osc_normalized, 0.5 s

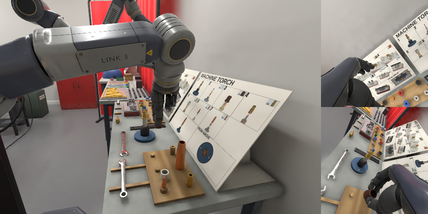R 528 -200 152, 0 0 -100, 19 98 0, 15, tips 16 30 124, 24 59 125, 6 60 125, -10 43 56, -22 42 51. L 559 205 382, 0 0 -100, -100 0 0, 96, tips 15 12 123, 21 -106 124, 4 -106 125, -13 -107 122, -28 -104 102. Base. Camera 432 -605 328, 23 92 -32, 97 -23 4

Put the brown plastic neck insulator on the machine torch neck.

[-0.031, 0.325, 0.138, -0.004, 0.002, -0.492, 0.99, 0.000, 0.000, 0.000, 0.000, 0.000, 0.000, 0.000, 0.000, 0.000, 0.000, 0.000, 0.000, 0.000, 0.000, 0.000, 0.000, 0.000, 0.000, 0.000, 0.000, 0.000, -1.00, 0.000, 0.000, 0.000, 0.000, 0.000, 0.000, 0.000, 0.000, 0.000, 0.000, 0.000, 0.000, 0.000, 0.000, 0.000, 0.000, 0.000, 0.000]
